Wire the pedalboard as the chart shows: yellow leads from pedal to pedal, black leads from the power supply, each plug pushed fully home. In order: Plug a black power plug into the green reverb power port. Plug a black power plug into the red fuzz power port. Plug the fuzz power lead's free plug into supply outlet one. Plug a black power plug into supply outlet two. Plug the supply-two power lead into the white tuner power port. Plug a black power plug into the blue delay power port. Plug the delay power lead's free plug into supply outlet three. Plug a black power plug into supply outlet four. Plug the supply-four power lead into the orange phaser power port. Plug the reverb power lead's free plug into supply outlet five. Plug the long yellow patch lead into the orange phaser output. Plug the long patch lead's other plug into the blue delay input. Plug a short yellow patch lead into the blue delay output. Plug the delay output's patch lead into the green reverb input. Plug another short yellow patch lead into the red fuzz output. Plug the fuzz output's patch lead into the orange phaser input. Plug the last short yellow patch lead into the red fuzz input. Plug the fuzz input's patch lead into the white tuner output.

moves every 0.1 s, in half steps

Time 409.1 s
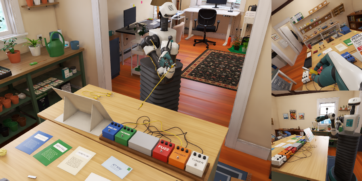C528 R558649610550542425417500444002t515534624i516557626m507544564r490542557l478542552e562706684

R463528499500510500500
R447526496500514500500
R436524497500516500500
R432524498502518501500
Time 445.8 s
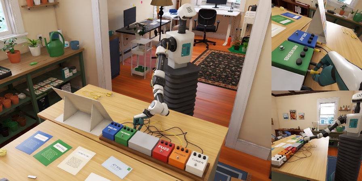C528 R502749571481593470420503560001t513535624i516557626m507545563r490543556l478541551e543700650

hold
R499502498i504478491
Ri504479491
hold
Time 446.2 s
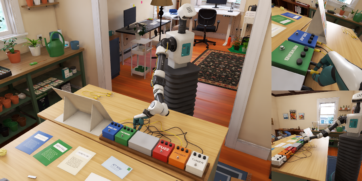C528 R502750571481593470420503560000t513535624i516557626m507545563r490543556l478541551e543699649

hold
R499500502498494501500t503510497i502489496
R501500504498490501500t500500501i501500500
R502502507500486500500t500498500i500502500
R504502507500486500500t499496500i499504500
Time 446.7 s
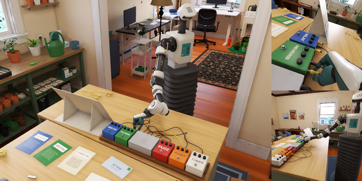C528 R502749571483593468417503556003t514533625i517558626m507545563r490543556l478541551e541702652

R505504510t500495499i498506499m500500502r500499502l500500501
R505504510500496500500t501496499i499506499m500497504r500497503l501498503
R506502508t501499500i499503500m500500505r500498506l501498505
R504502507t501501500i500501500m500500504r500499504l501499503
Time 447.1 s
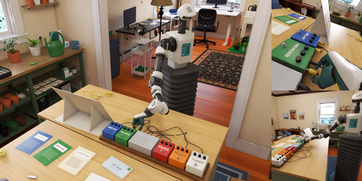C528 R503750572484593468415503552009t514529624i515564625m507543566r490541558l478540553e539704655

R503502505i500499500m500500503l500500502
Ri500498500m500501504r500501504l500500502
hold
Rm499501503
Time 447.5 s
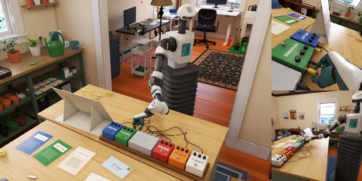C528 R503750572484593468415503552008t514530624i515563626m507544571r490541564l478539557e539705656

Rr500500502l500500502
Rt501504500i501494500m500499503r500499501l500500502
Rm500499502
Rt501504500i501493500
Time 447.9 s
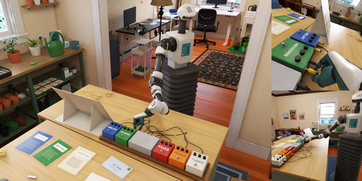C528 R503750572484593468415503552004t515533624i516559626m506544574r490540566l478539559e539705656

Rt500501500i500497499
Rt501512496i502486495m500500499r500500499l501500499
Rt503525490i505475488m500500497r500500497l501500497
Rt504533484i507468482
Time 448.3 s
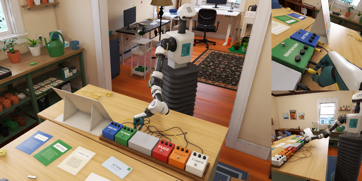C528 R503750572484593468415503552001t515534624i516557625m506544572r490540564l479539557e539705656

Rt504532485m500500497r500500497
Rt504532485m500500497r500500497l500500498
Rm500500497l500500498
Rm500500497r500500497l500501498
hold
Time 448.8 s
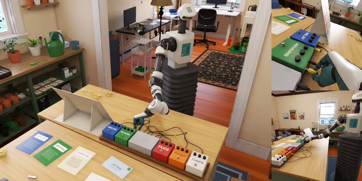C528 R503750572484593468415504552001t515535624i516557625m506544568r490540560l479540554e539705656

Rm500500497r500501497l500501498
hold
R500500500
R499500498m500500497r499501498l500501498
R497498495
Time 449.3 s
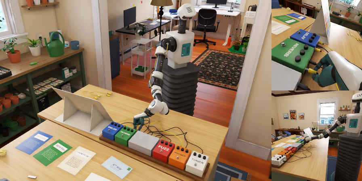C528 R503750572484593468415503552001t515535624i516557625m506544565r490541557l479541552e539704655

R496498493
R496500493
R497500491
R495500490m500501499r500501500
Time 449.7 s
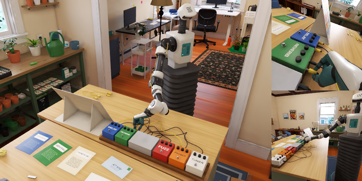C528 R502750572484593468415503552000t514535624i516557625m506544563r490542556l478542551e540704654

R493500488
R493498488
R492500485
R492500485
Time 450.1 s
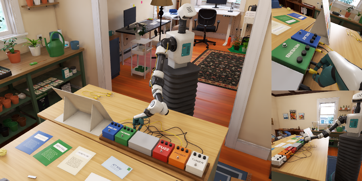C528 R502750571484594468415503552001t512535624i516557625m506545563r490543556l478542551e540702653

R492500485
R494500486t509532485i507469483
R494500486
R494500486
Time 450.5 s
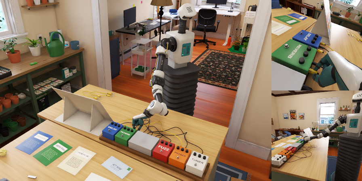C528 R501750570484594468415503552001t513535624i516557625m506545563r490543556l478542551e541701651

R495500488
hold
hold
hold
R498500493t509525490i505475489r500501499
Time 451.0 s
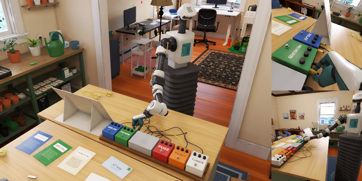C528 R501750569484594468415503552001t512535624i516557625m506545563r490543556l478542551e542700651

R499500496t508519493i503482492
R499500498t508514496i503486495
R500500500t507511497i502488496
R502500501t507509497i502491497
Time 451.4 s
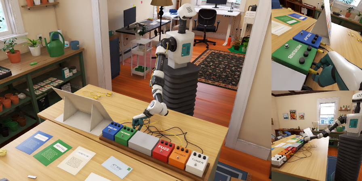C528 R501750569484593468415503552002t514534624i516557626m506545563r490543556l478542551e541701652

R501502502t506508498i501492498
R503502505t504507498i501493498m500500501r500500501l500500501
R503502505t502506499i500494498r500499502
R504502507t501505498i500495498m500499502l501499502
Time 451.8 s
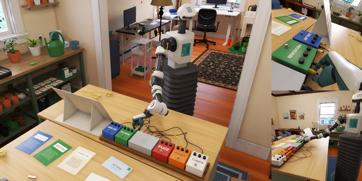C528 R501750570484593467415503552003t516533624i516557626m506545563r490543557l478542552e540702653

R504502507t501505499m500499503r500499502l501499502
R505502510m500499503r500499502l501499502
Rt499505499i500496499m500500503
Rr500500502l500500501
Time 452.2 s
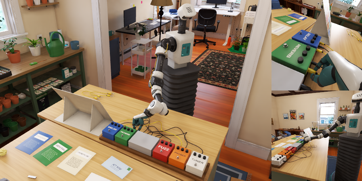C528 R502750571484593467415503552003t518533625i516557626m507544566r490542559l479540554e540703654

Rl500500501
Rt498504499m500500501r500500501
hold
Rt498504499l500500501
Rt499502499i500498499
Rt501500500i500501500l500500499
Rt500498500i500502500l500500499
Rt500496500i499504500
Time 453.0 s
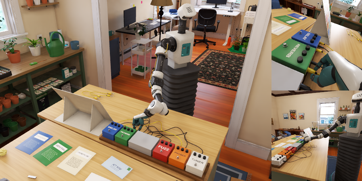C528 R502750571484593468415503552005t518532625i516559626m507544568r490542560l478540554e540703654

Rt499496500i499504500
R501500502t499498500i499504500l500500501
Rt499500500i500503500m500500502r500500502l500500502
Rt499501500
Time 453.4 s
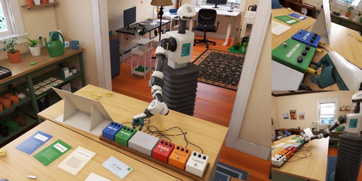C528 R502750571484593468415503552010t517529625i515563626m507544569r490541561l478540555e540703654

R503496505t499501500m500500502
R505490510i499502500m500500502r500499501l501500501
R510480516500496500500r500499501
R516470522500494500500t499500500i499500500m500500502r500500502l500500502
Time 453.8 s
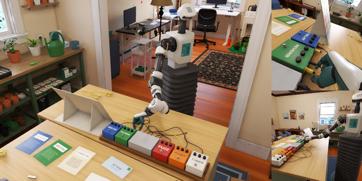C528 R503749572484593467414503551010t516529625i515564626m507544571r490541563l479540557e539705656

R528466525500488500500i500499500r500500502
R536468526500480500500m500500502r500500502
R543472523500472500500r500499502l501499502
R546476522500466500500
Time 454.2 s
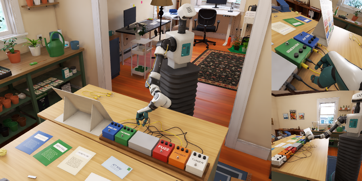C528 R511741577489593465407503538010t516529625i515564626m507544573r490540566l479540559e534709663

R547482518499464502500
R547484518499464502500
R547484516498464499500
R548484514498464499500
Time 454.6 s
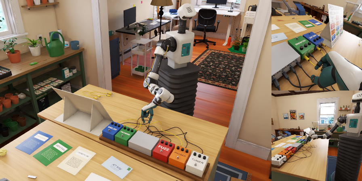C528 R520738580498593463401503514010t516529625i515564626m507544574r490540566l479539560e531713671

R546486514500464500500
R548486514500462500500
R545490518500464500500
R542494519500464500500
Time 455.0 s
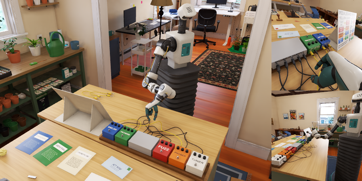C528 R529735583506593463401503489010t516529625i515564626m507544574r490540566l479539560e529716677

R540500520500464500500
R537504522498464499500
R535506523498464499500
R535508523500462500500
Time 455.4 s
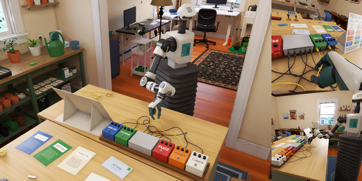C528 R536736587515593466406502465010t516529625i515564626m507544574r490540566l479539560e525717684

R535508521500462500500
R535510521500464500500
R535508521498464499500
R535508523498464499500
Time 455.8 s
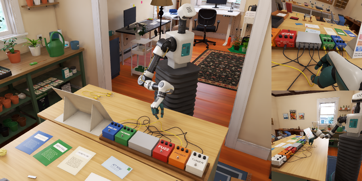C528 R542737591522593470416502446010t516529625i515564626m507544574r490540566l479539560e520717690

R535508523498464499500
R535510523499464502500
R535510521499464502500
R535510521500462500500
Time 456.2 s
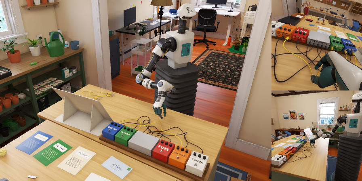C528 R550739596529593476434501425010t516529625i515564626m507544574r490540566l479539560e515716695

R535508521500462500500
R535508521500464500500
R537508522498464499500
R537508522498464499500
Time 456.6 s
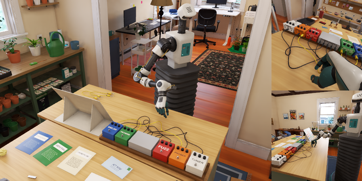C528 R556740600533593483452501412010t516529625i515564626m507544574r490540566l479539560e511713699

R537508522500464500500
R538508520500464500500
R536510519500464500500
R532510518500468500500
